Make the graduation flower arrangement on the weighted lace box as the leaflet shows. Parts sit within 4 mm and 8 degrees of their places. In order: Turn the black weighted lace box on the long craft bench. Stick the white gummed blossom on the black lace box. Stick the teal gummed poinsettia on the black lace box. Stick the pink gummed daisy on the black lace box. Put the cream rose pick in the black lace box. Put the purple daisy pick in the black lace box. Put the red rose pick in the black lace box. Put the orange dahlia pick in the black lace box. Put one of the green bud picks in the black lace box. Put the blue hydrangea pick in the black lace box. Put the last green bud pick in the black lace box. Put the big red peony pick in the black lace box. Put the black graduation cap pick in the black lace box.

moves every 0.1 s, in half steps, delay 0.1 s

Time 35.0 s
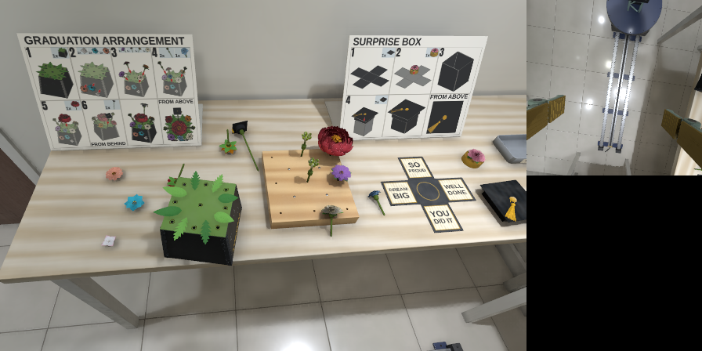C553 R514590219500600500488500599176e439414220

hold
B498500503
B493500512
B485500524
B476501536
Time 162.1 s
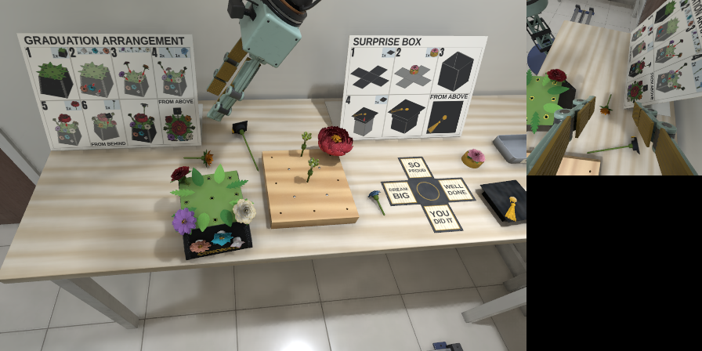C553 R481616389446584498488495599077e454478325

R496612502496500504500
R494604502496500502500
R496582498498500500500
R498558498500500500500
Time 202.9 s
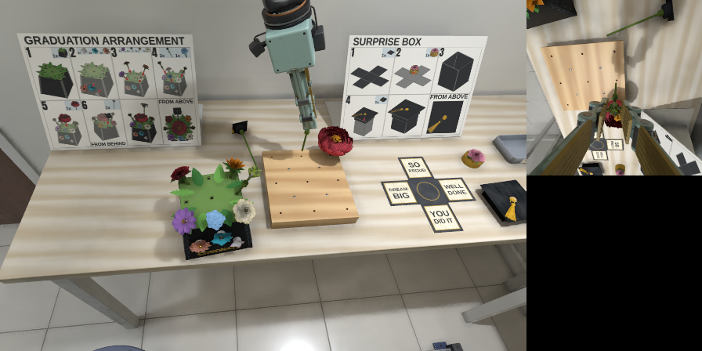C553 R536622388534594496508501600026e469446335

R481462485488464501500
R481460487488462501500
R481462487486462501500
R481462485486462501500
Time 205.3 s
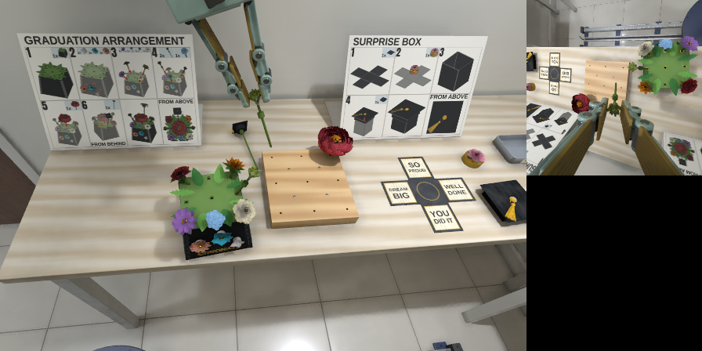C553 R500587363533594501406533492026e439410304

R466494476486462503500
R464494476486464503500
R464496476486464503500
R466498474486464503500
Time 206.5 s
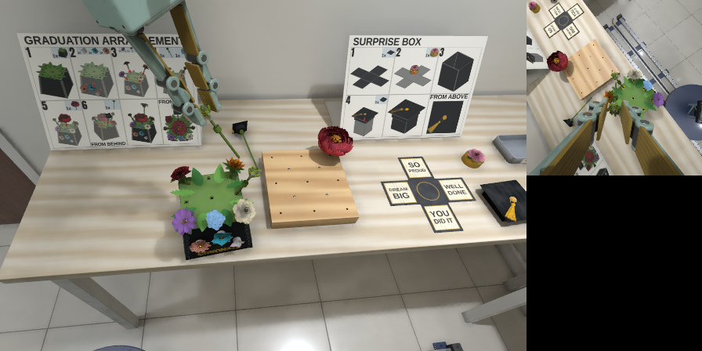C553 R478585348530596498445516418026e428403294

R469510478486464503500
R469510478486464505500
R471512478486464505500
R471512480486462505500
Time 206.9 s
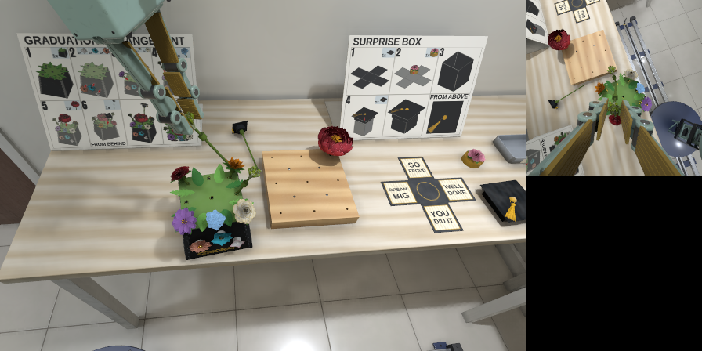C553 R472587344529596497468506405026e426402294

R473516480484462505500
R473516478484464505500
R475516482486464507500
R475516484486464507500
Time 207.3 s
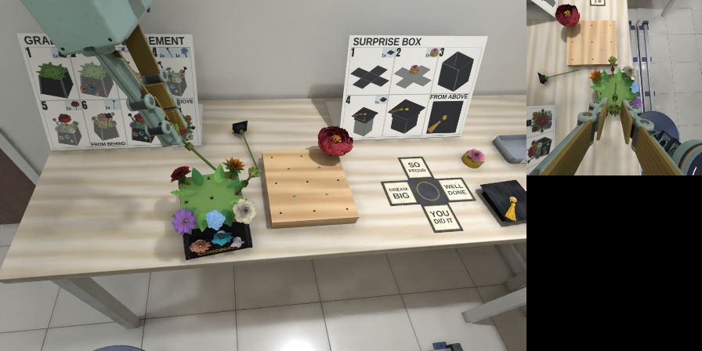C553 R466590339527596494495495400026e424403295

R477520484486462507500
R477520484486464507500
R479520485486464507500
R481522485486464507500
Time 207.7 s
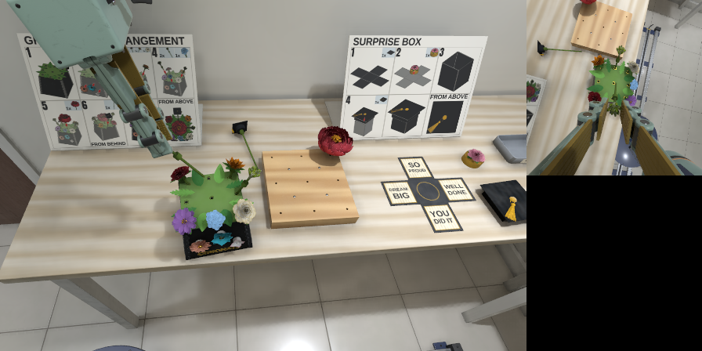C553 R461594336525596491522486404026e424404298

R483524485486464507500
R483526485484464507500
R483526487484464507500
R485530489485464509500
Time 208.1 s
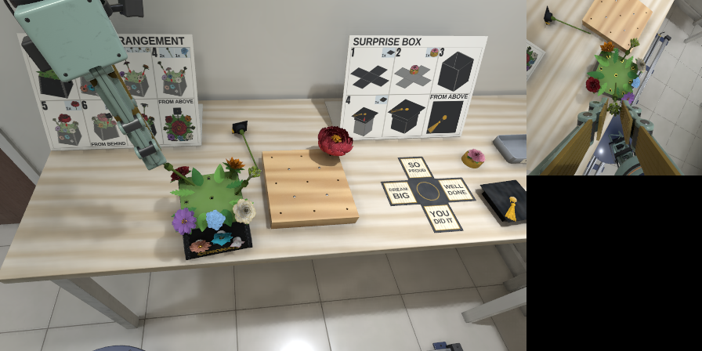C553 R457598333524596488548477415026e424406303

R489532489485466509500
R491532491487468509500
R492526493490476507500
R492516493494484506500
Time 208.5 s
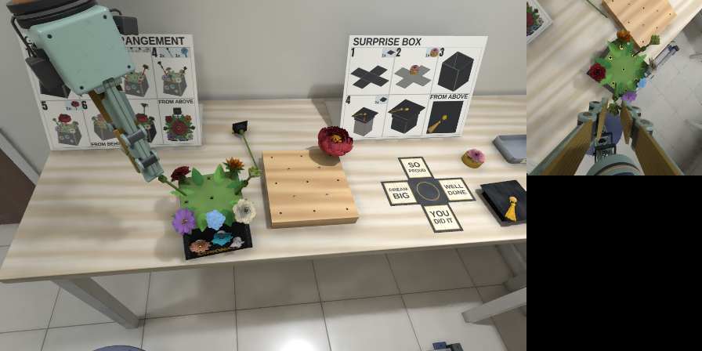C553 R455605331522596483568473432026e425411311

R496508496498492502500
hold
hold
hold
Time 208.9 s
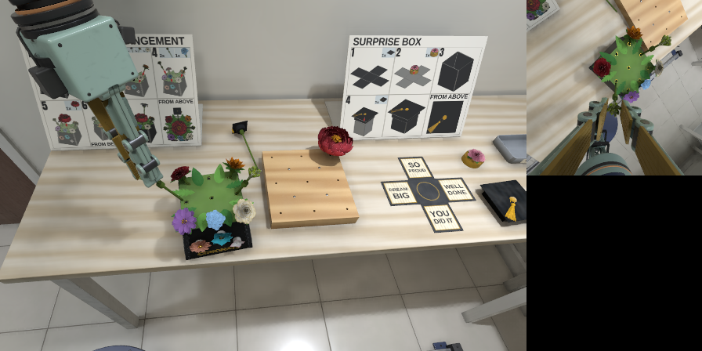C553 R454607330521596482574472439026e426412314

R504508502
R508516505
R512520505
R510520505500498500500
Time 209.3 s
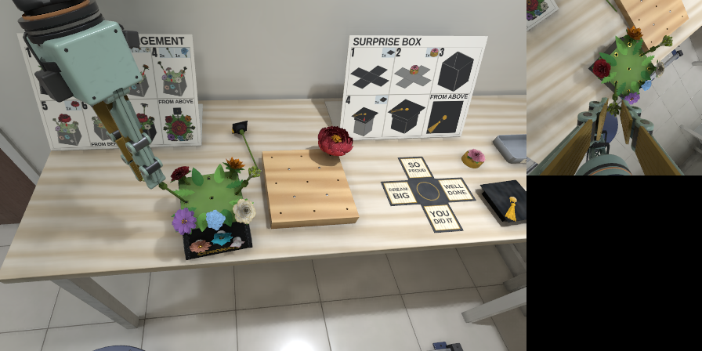C553 R455609331521596482574472438026e427414315

R512522503
R514526503
R514528503
R514528503
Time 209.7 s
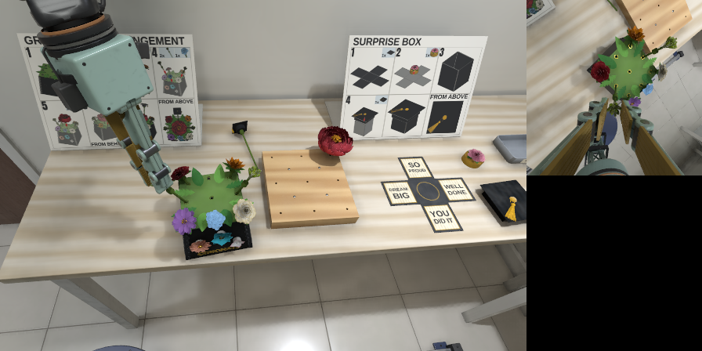C553 R458614331521596482574472439026e430417320

R508518503
hold
hold
hold
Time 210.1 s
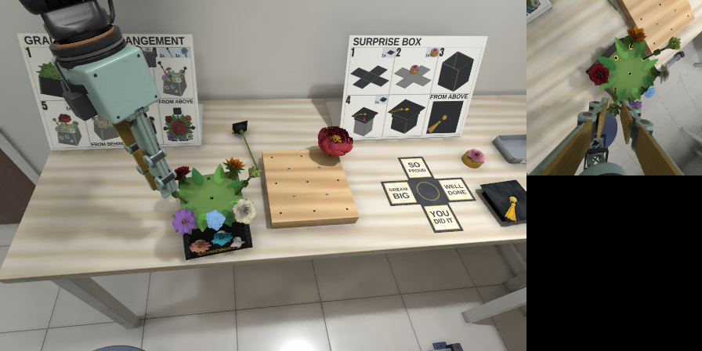C553 R459617332521596482574472439026e433420324

R500500500500500500515
R500500500500500500513
hold
hold
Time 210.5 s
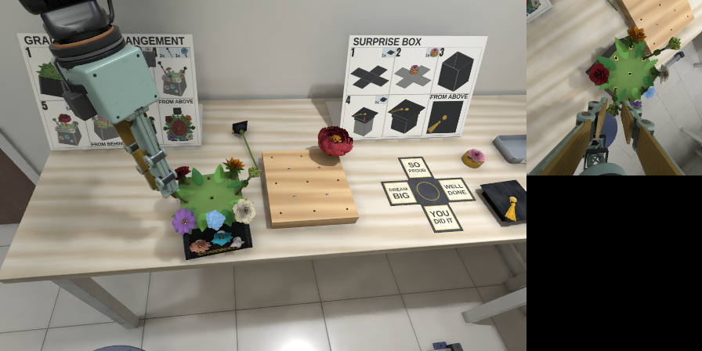C553 R459617332521596482574472439035e433420323

hold
hold
R500488502
R496466506
R497450512498504500505
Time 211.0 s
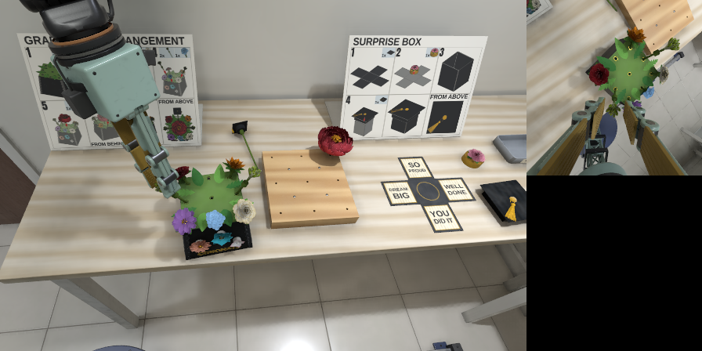C553 R459616332521596482574472439039e432420323

R503448518496508498500
R524460526490518497515
R548478529486528497500
R568494534486534497510
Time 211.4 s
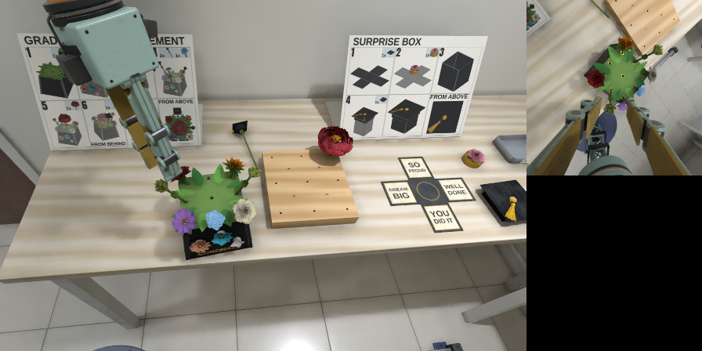C553 R461606336521595477568469434054e429414316

R578504539486536499500
R582504539488538499509
R591508544490538501500
R595512544494538504509
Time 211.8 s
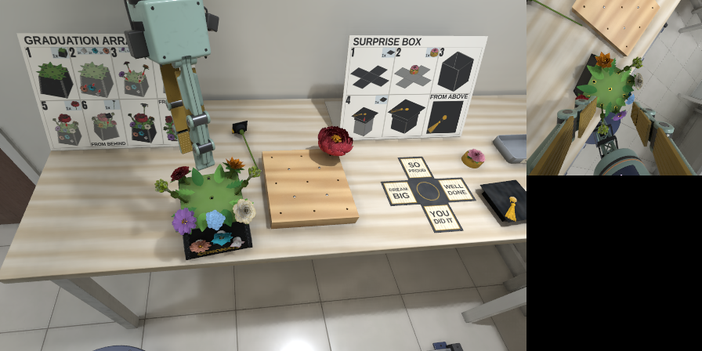C553 R477606344512592464549463422071e441422323

R599514543496538506500
R599518543497536508509
R601522547497536508500
R601524547499534510508
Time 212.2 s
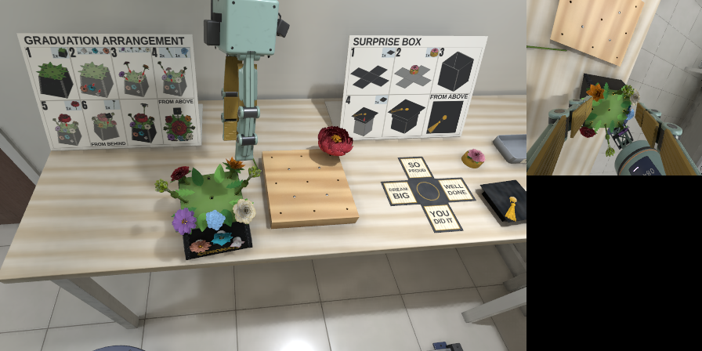C553 R497608353496591459529462412088e460434328

R603524547503532510500
R607524545505532512508
R609524547507530512500
R609528549509528515509
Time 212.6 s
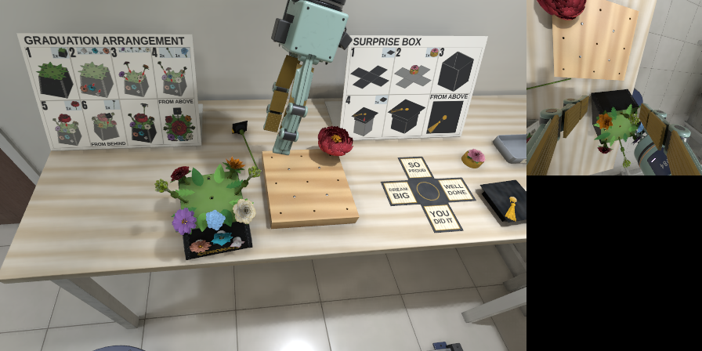C553 R518612362478590462511464407103e480450331

R607528549509526517500
R605532549513526517508
R601538551515526519500
R597538546517524519500
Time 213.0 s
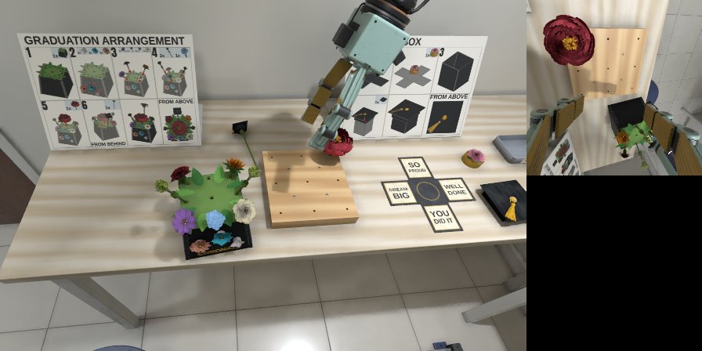C553 R539617373460588473498470405119e501470330

R595538544521520521500
R590536538523518522500
R580536533523516522500
R572536535523514520504
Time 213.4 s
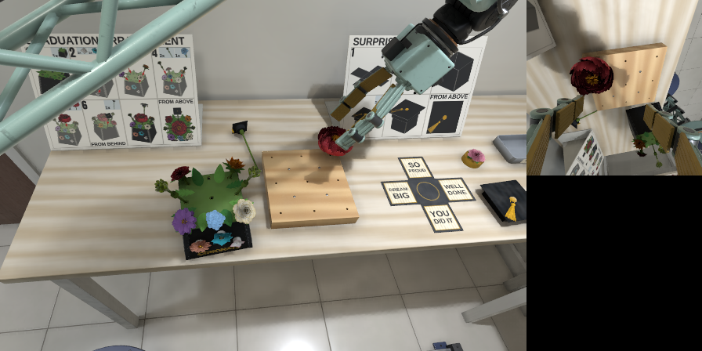C553 R558624382445583488490480403119e519497327

R558536532525510520500
R548534529525508520500
R534532524523506518497
R523524518519504515500
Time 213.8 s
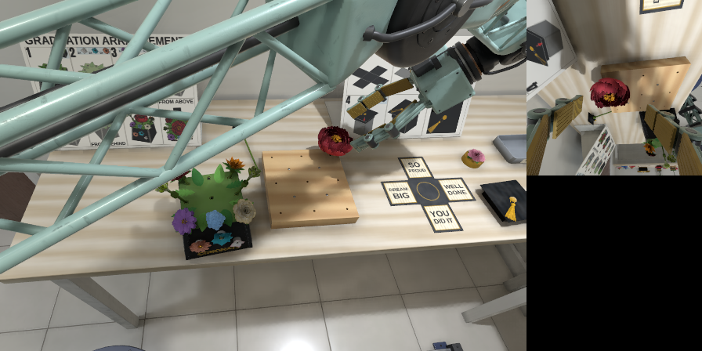C553 R569630388434575503487492401123e531524323

R509514509515502511500
hold
R502504500
hold
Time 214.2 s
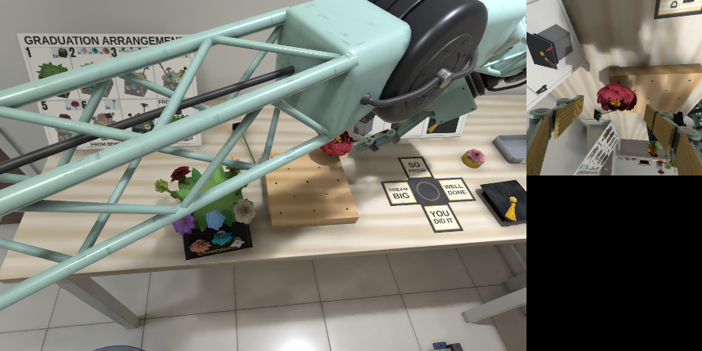C553 R571632390430571509487500401120e535539320

hold
hold
hold
R482516499498500500500
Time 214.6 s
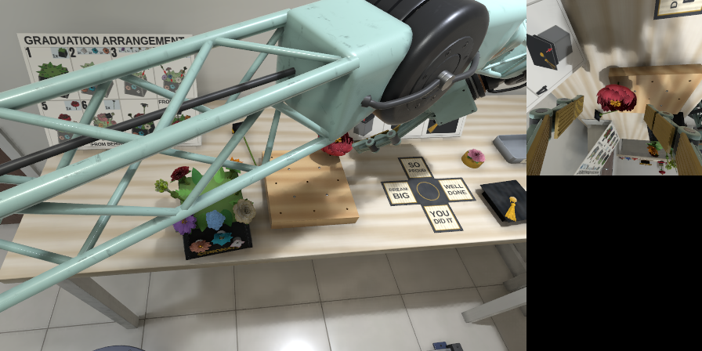C553 R571632390430571510486500401120e535539320

R464530498
R454536497498500500500
R460534497498500498500
R468530500
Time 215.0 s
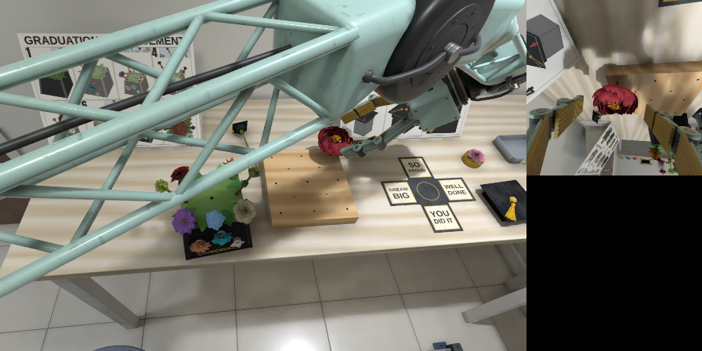C553 R564638389429570509486499401120e534533321

R474526502
R486514501
hold
hold
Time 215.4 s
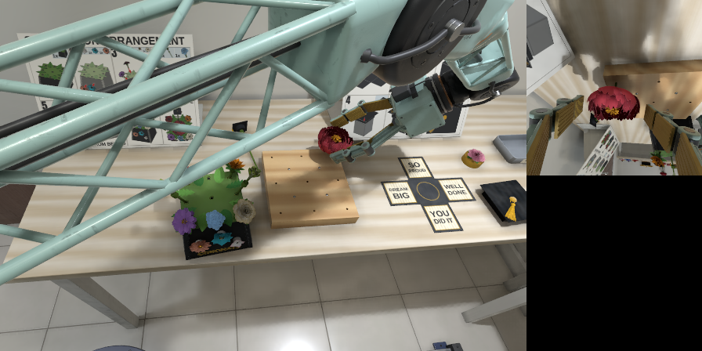C553 R560643390430571509486498401120e532529322

R500498500500500500460
hold
hold
hold
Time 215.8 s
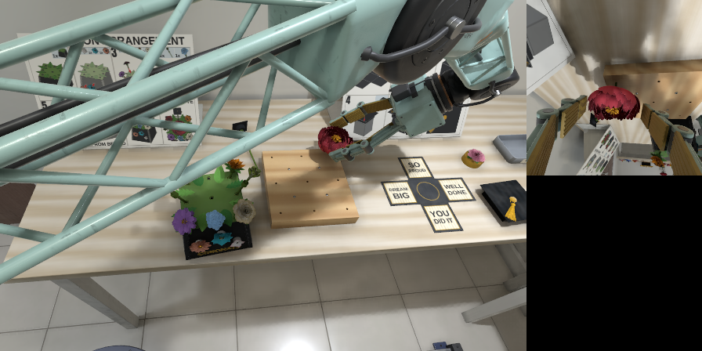C553 R560643390430571509486499401102e532529322

hold
hold
R500498500
R498484500
R498464502
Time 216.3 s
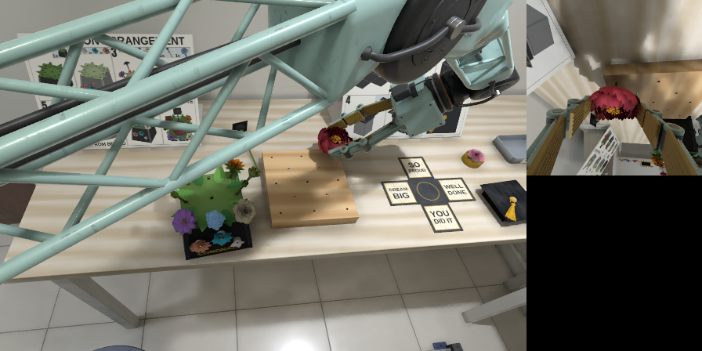C553 R560642390430571509486499401092e532529322

R498448502
R500444502
R498452502
R498462500
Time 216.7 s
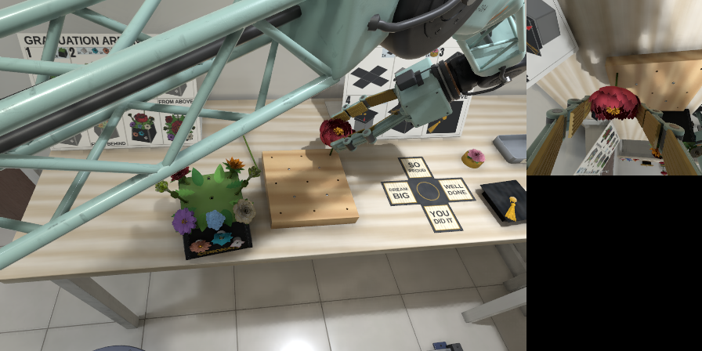C553 R559634390431571509486498401092e531521322

R498480500
hold
hold
R500500500
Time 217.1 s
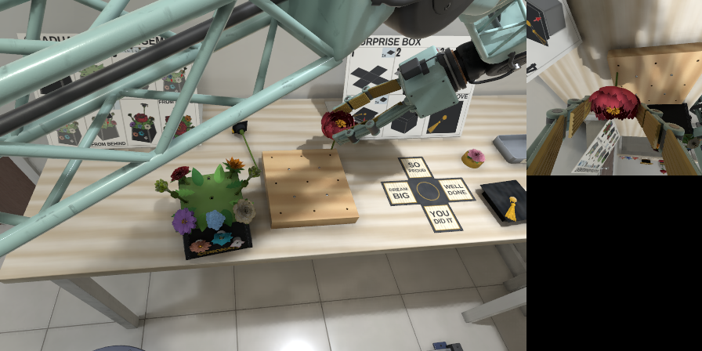C553 R559629390430571509486499401092e530517322

hold
R496486498
R489464491500500498500
R475438482502500496500
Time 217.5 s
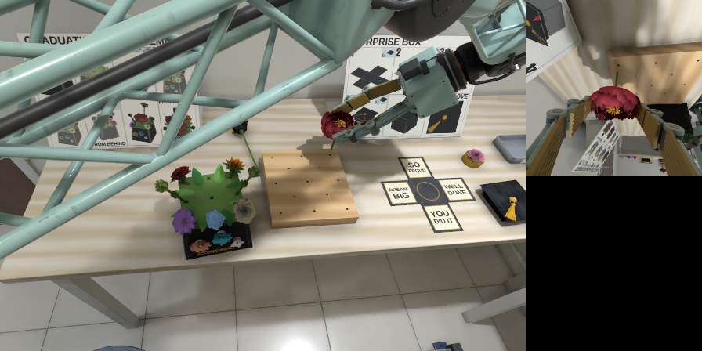C553 R559628390430571509486498401092e531517322

R462418475
R450410467502500498500
R443410456502500498500
R435416446
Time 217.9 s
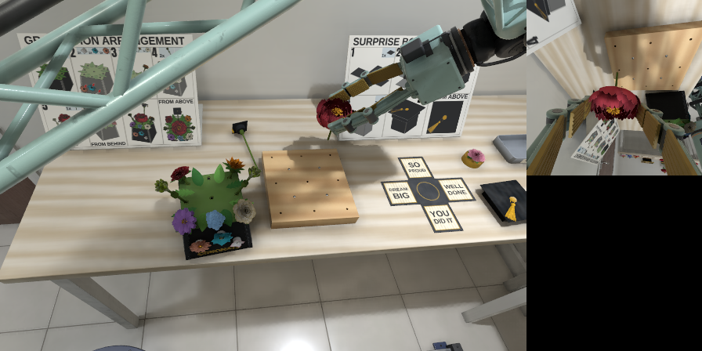C553 R551614385431572512485501401092e525494317

R430424439500498500500
R424432437
R422438435498496500500
R418446437
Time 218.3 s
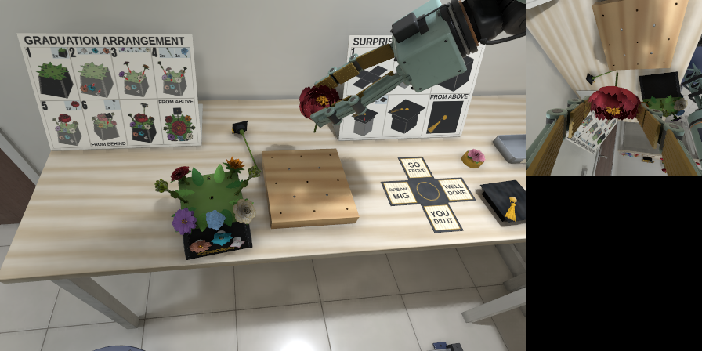C553 R537598374433573515483504402092e515466309

R412458436
R406472436
R404482434
R404494432496496504500
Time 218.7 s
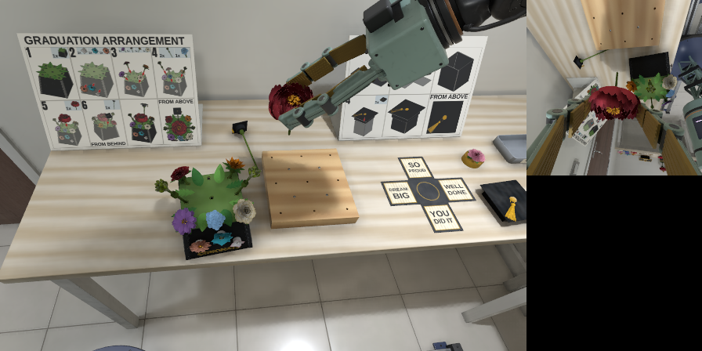C553 R519590361433573515484505401092e504447301

R404508432
R406526434494494504500
R408542438494494504500
R415556444492494505500
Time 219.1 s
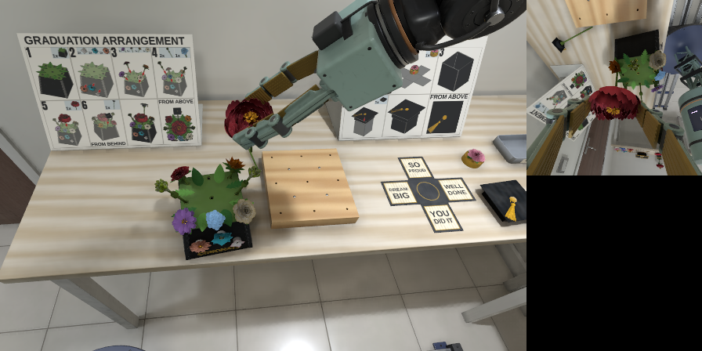C553 R499591347432573513484504401092e496436296

R429568453492494505500
R448572465494494504500
R467562478
R483540487496496500500
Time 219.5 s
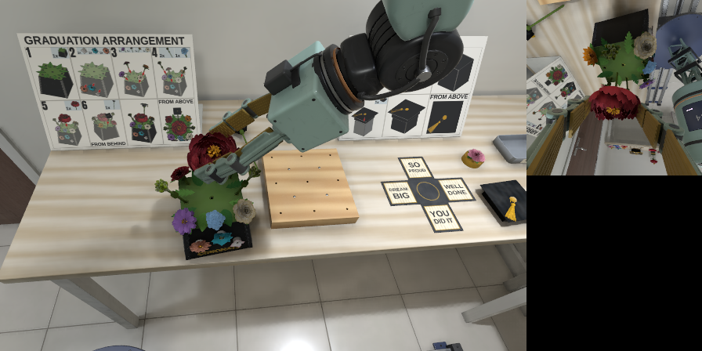C553 R484604338429570509487500401092e498440299

R492518493
hold
hold
hold
